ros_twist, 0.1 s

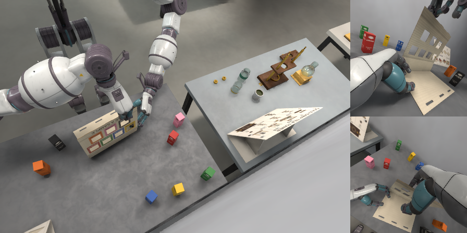R 544 50 253, -26 -3 -97, 96 12 -26, 42, tips 21 15 153, 21 101 155, 9 54 93. L 496 101 22, 9 -87 -48, -97 3 -24, 37, tips 24 -32 153, 30 -88 155, 6 -90 154. Base. Camera 978 -81 1049, -34 35 -88, 49 86 15

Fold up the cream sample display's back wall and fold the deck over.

right_twist: {linear: {x: -0.224, y: -0.033, z: -0.064}, angular: {x: 0.00, y: 0.00, z: 0.00}}
right_gripper: {position: 0.041}
right_thumb: {thumb_x: 0.000, thumb_y: 0.000, thumb_z: 0.000}
right_index: {index_x: 0.000, index_y: 0.000, index_z: 0.000}
right_middle: {middle_x: 0.000, middle_y: 0.000, middle_z: 0.000}
left_twist: {linear: {x: 0.000, y: 0.000, z: 0.000}, angular: {x: 0.00, y: 0.00, z: 0.00}}
left_gripper: {position: 0.040}
left_thumb: {thumb_x: 0.000, thumb_y: 0.000, thumb_z: 0.000}
left_index: {index_x: 0.000, index_y: 0.000, index_z: 0.000}
left_middle: {middle_x: 0.000, middle_y: 0.000, middle_z: 0.000}
cmd_vel: {linear: {x: 0.000, y: 0.000}, angular: {z: 0.00}}
